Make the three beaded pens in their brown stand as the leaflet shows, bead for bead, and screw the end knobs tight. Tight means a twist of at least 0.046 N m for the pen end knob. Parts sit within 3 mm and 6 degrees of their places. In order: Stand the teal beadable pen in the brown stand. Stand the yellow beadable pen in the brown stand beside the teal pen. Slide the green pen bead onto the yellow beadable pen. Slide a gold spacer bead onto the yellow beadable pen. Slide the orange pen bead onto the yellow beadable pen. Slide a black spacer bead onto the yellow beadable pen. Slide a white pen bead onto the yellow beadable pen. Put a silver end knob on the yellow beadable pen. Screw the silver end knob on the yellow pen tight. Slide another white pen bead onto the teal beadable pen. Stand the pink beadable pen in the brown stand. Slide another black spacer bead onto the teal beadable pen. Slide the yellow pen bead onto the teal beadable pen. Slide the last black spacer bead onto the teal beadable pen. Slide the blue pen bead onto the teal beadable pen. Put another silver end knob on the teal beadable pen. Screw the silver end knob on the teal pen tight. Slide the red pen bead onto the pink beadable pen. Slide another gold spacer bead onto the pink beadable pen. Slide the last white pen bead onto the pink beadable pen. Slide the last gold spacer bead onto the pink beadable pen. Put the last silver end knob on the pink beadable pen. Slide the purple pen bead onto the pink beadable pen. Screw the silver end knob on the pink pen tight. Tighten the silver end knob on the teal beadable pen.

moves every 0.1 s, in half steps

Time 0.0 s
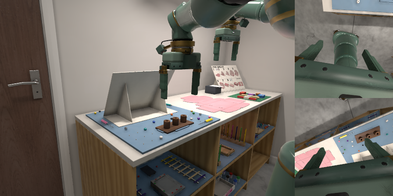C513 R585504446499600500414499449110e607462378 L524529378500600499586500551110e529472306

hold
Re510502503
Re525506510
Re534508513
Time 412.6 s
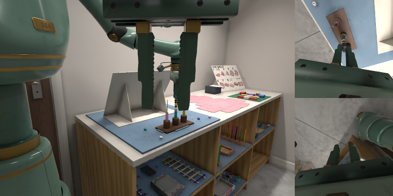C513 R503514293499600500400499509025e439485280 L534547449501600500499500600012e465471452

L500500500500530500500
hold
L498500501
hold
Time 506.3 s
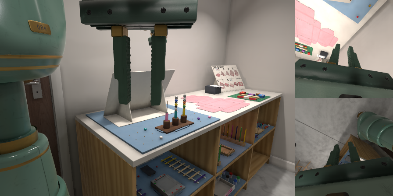C513 R495514299499600501401499511025e431485286 L522497549524590536415501553022e456449480

B472523490
B470524489
B469525489
B470524489
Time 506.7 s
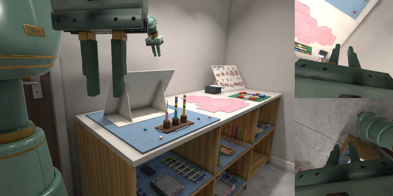C513 R482514309499600500401499514025e419485298 L518497558525590535417501556022e449449491

B471523490
B473522491
B476519492
B480516493
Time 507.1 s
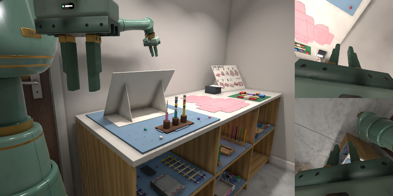C513 R472514318499600500401499517025e408485309 L514497566526590534418501558022e443449501

B485512495
B490508496
hold
hold
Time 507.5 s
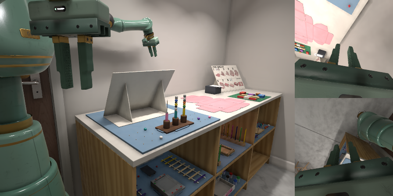C513 R468514321499600500402499518025e403485314 L513497568526590534419501558022e441449505

hold
R499502498 L499500498
R498506501e501508496 L498508501e499506503
R499514503e500516494 L499516503e497514503
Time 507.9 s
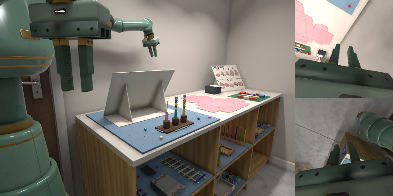C513 R468515321499600500402499518025e403486314 L513498568526590534419501558022e441450505

R500524500e502524493 L500524500e497524503
R499534498e500532494 L500530500e497532503
R499542498e499540496 L500538500e497538503
R498546501e499544504 L500546500e499542503
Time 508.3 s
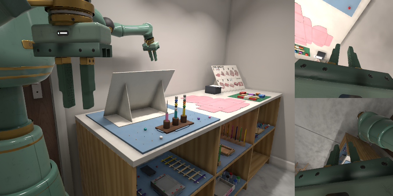C513 R469523321499600501402499518025e403493313 L513506568526590534419501558022e441456506

R498550501e499546509 L498552501e499542503
R500548500e499546504 L498550501e499542503
R500542500e501542496 L500540500e499542503
R500540500e501542491 L499538498e499542503
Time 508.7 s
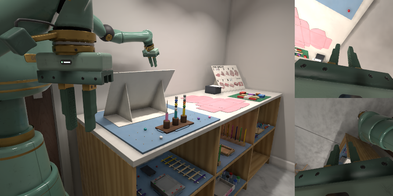C513 R469533321499600500402499518025e403503314 L513516568526590534419501558022e440465506

R499542498e502542493 L499540498e499542503
R500542500e500542494 L500542500e499542503
R500540500e501542491 L500540500e499542503
R500540500e501542491 L500540500e499542503
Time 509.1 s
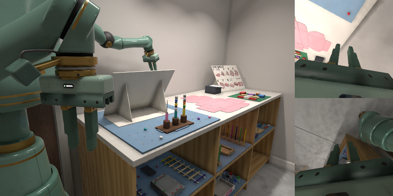C513 R469542321499600500402499518025e403512312 L513525568526590534419501558022e440474506

R498542501e503542490 L498540501e499542503
R498544501e502544493 L498542501e499542503
R499542498e503542490 L500540500e499542503
R499542498e501542491 L500542500e499542503
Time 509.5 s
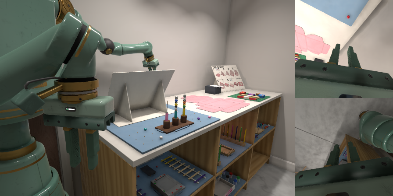C513 R469552321499600500402499518025e403521310 L513534568526590534419501558022e440483507

R500540500e503542490 L499540498e499542503
R498542501e504542492 L499542498e499542503
R500540500e503542490 L498542501e499542503
R500538500e504540486 L500538500e499540503
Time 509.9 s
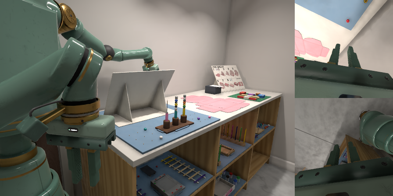C513 R469561321499600500402499518025e404530308 L513544568526590534419501558022e439493507

R499540498e504540488 L500538500e499540503
R497542499e503542490 L497540499e499540503
R498542501e503542490 L497542499e499542503
R500538500e505540490 L500538500e499538503
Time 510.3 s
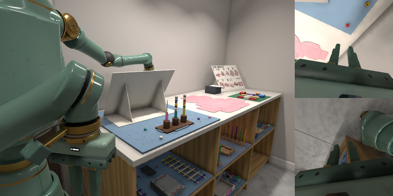C513 R468570321499600500402499518025e404539306 L513552568526590534419501558022e439501508

R500538500e506540487 L500538500e499538503
R500538500e506540487 L500538500e499538503
R500540500e505542490 L500540500e499540503
R500540500e504542488 L500538500e499540503
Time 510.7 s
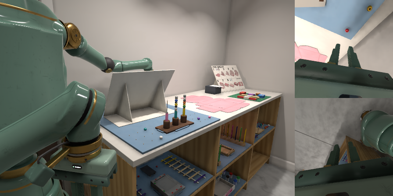C513 R469578321499600500402499518025e405548304 L513561568526590534419501558022e439510509

R497540499e504542486 L498540501e497540503
R497536499e507538483 L498536501e498538505
R500530500e511536477 L497530499e498536505
R500520500e512526479 L500520500e498526505
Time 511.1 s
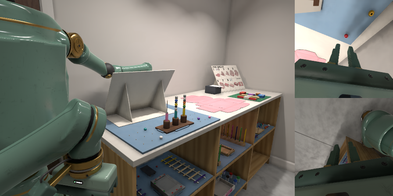C513 R469585321499600500402499518025e406556300 L513568568526590534419501558022e438518510

R500512500 L499512498
hold
hold
L498502501
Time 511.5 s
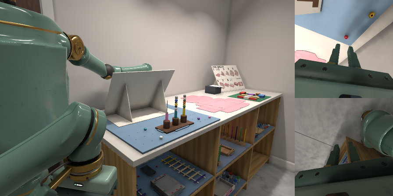C513 R469586321499600500402499518025e407558299 L513569568526590534419501558022e437520510

hold
hold
L501502502
L501506502
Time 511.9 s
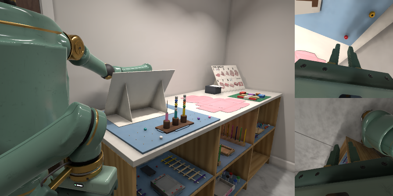C513 R469586321499600500402499518025e407558299 L513569568526590534419501558022e438520510

L501510504
L502514506
L503518509
L503520509
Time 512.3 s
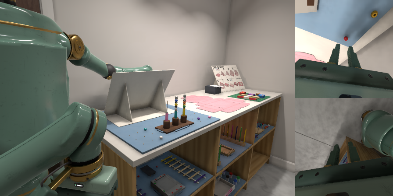C513 R469586321499600500402499518025e407558299 L514573570526590534419501558022e440520509

L503518508
L502514506
L502512506
L501512504
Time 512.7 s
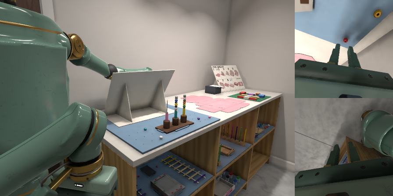C513 R469586321499600500402499518025e407558299 L514576571526590534419501558022e443520508

L501512502500498500500
L500510500
L500506500
L500502500
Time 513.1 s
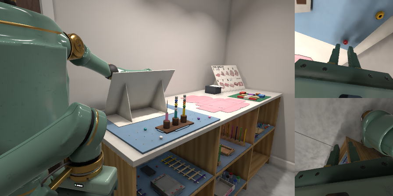C513 R469586321499600500402499518025e407558299 L515578571526590534418501558022e444520507

hold
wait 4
L500506500
L498514501
L497520499
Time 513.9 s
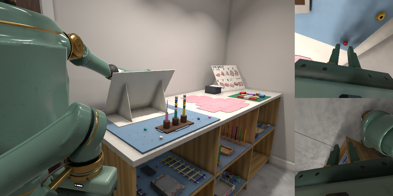C513 R469586321499600500402499518025e407558299 L514580571526590534418501558022e445520507

L497518499
L498510501
L498502501
hold
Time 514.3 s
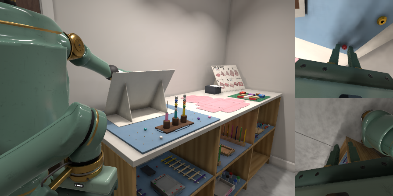C513 R469586321499600500402499518025e407558299 L514582571526590534418501558022e445521506

hold
hold
L500498500500500500497
L500498500500500500497
L500498500500500500497
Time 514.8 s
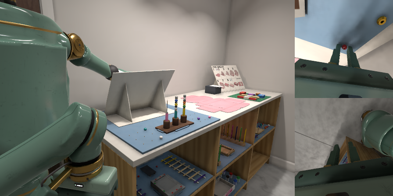C513 R469586321499600500402499518025e407558299 L514582571526590534418501558019e445521506

hold
L498500501500500500497
hold
L500500500500500500497
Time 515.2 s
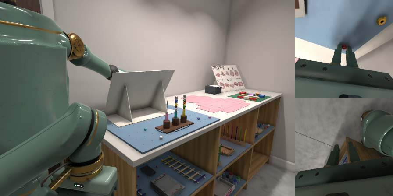C513 R469586321499600500402499518025e407558299 L514582571526590534418501558014e445521506

hold
L500500500500500500497
L497500499500500500497
L497500499500500500497
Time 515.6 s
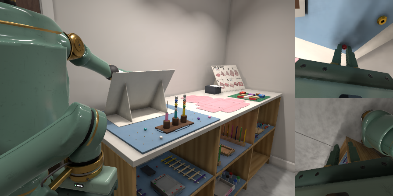C513 R469586321499600500402499518025e407558299 L514582571526590534418501558013e445521506

L500500500500500500497
L500500500500500500497
L500500500500500500497
L500500500500500500497
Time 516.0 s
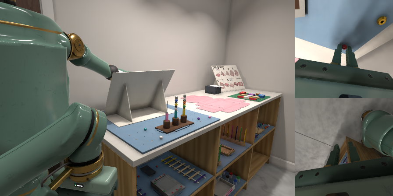C513 R469586321499600500402499518025e407558299 L514582571525590534418501558013e445521506

L500500500500500500497
L500500500500500500497
L498498501500500500497
L498494501500500500497
L497488499500500500497
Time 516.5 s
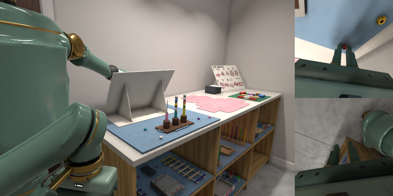C513 R469586321499600500402499518025e407558299 L514582571525590535418501558013e445521506

L497480497500500500497
L498472494500500500497
L499466492500500500497
L499466490500500500497
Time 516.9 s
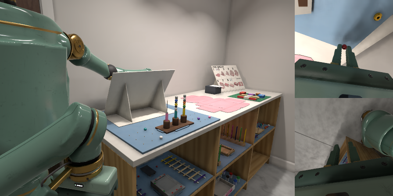C513 R469586321499600500402499518025e407558299 L514576570525590535418501558013e442520508

L498466488500500500497
L499472490500500500497
L500480494500500500497
L501488497500500500497
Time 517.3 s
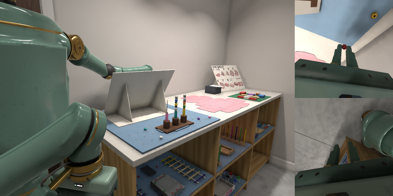C513 R469586321499600500402499518025e407558299 L514571568525590535418501558013e439519510

L500494500500500500497
L498500501498500501497
L498500501498500501497
L500500500500500500497
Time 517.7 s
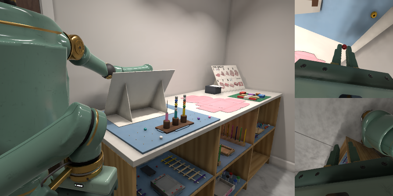C513 R469586321499600500402499518025e407558299 L514570568525590534418501558013e439519510

R500496500 L499496498501500497497
R500490500 L499490498499500498497
R497480499e499482498 L499482498500500500497e497478503
R499472498e494472508 L500472500500500500497e499462503
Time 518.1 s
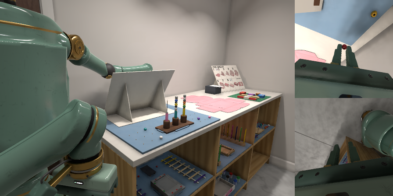C513 R469584321499600500402499518025e407556298 L514568568526590535418501558013e438518510

R500462500e495464515 L498462501500500500497e499454503
R498458501e497460510 L498456501500500500497e499454503
R500450500499500498500e499452498 L500448500500500500497e497450503
R500448500e501452496 L499448498500500500497e497452503
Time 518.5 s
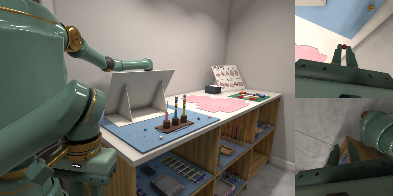C513 R469575321499600500402499518025e407547299 L514559568526590535418501558013e438507511

R499452498e499454503 L497454499500500500497e498456501
R498458501e496458512 L498460501500500500497e500456500
R498460501e496460514 L500460500500500500497e500456500
R500458500e498458507 L500456500500500500497e500456500
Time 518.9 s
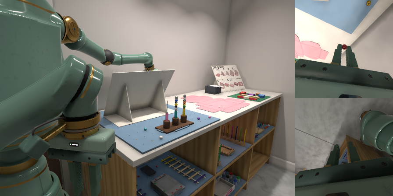C513 R469565321500600500402500518025e406538300 L514550568526590535418501558013e438498511

R500460500e497458510 L500458500500500500497e500458500
R500460500e497458510 L499460498500500500497e499458498
R498458501e496458512 L500458500500500500497e499458498
R497458499e497458510 L498458501500500500497e500458500
